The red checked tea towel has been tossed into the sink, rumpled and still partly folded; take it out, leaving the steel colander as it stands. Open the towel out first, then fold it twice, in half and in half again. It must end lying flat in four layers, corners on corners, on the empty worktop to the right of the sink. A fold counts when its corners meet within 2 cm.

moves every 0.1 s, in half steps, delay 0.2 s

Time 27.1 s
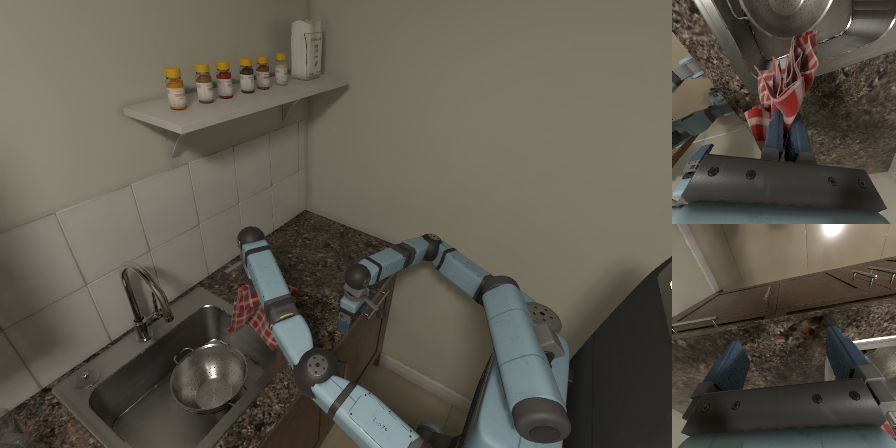C533 R525718448500600500446500416094e597690515 L448693453500600500454500589007e498672370

R500456500e500456500 L498456500e500456500
R500454500e500454500 L500454502e500456500
R500456500e500456500 L502456502e500456498
R500456500e500456500 L500456500e500456498
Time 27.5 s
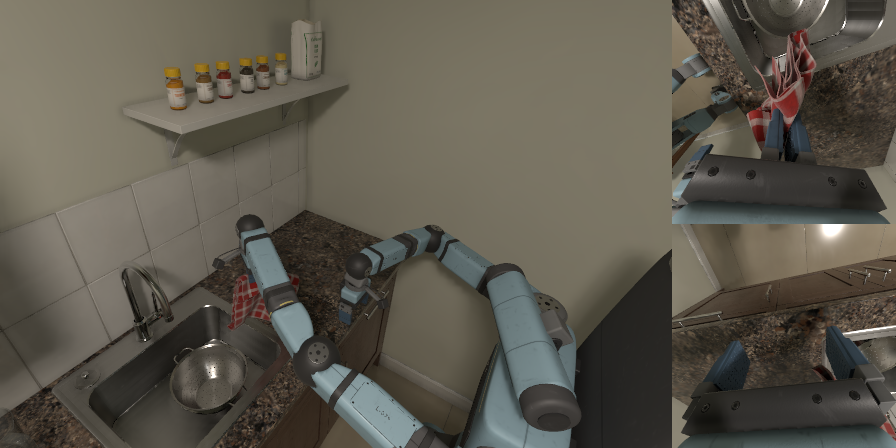C533 R525708448500600500446500416094e597680515 L448683453500600500454500589007e498663370

R500458500e500456500 L498456498e498456498
R500456500e500456500 L500456500e500456498
R500456500e500456500 L500454500e500454498
R502456500e500456500 L500456500e500456498
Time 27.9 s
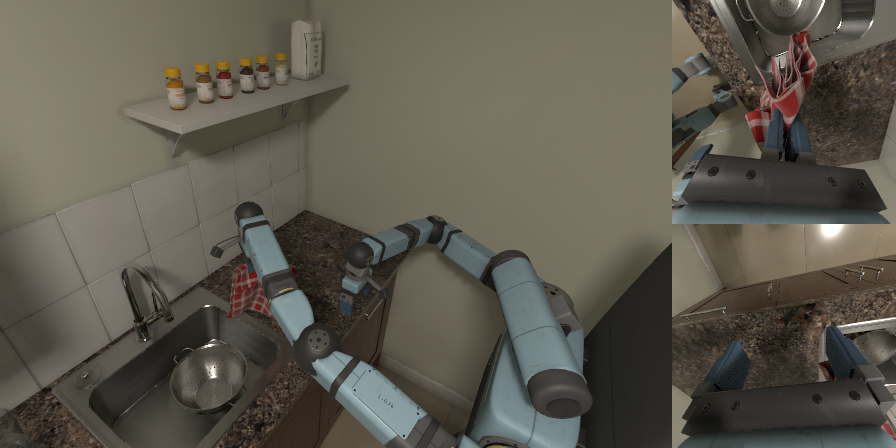C533 R525698448500600500446500416094e597671515 L448673453500600500454500589007e498653370

R502462500e500458500 L500460500e496460496
R500470500e500464500 L500470500e494466494
R498482500e500476500 L500482500e498478496
R500492500 L500492500
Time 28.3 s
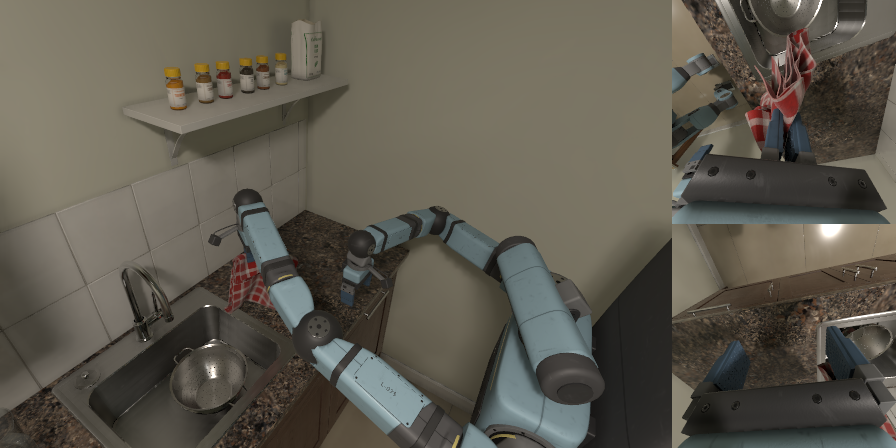C533 R525689448500600500446500416094e597662515 L449664453500600500454500589007e497644369

hold
hold
hold
L500498500
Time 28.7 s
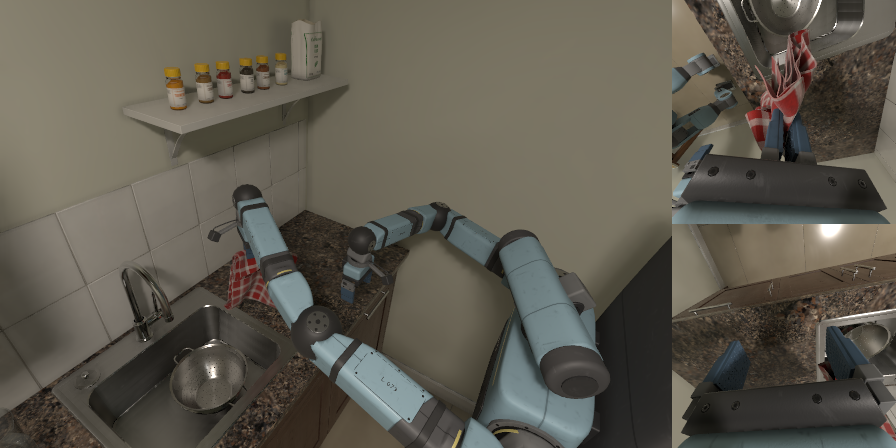C533 R525688448500600500446500416094e597660515 L448663453500600500454500589007e497643369

hold
hold
R498498504498504502460 L504500502500492502500
R497498508494510506460 L506500506500484502500
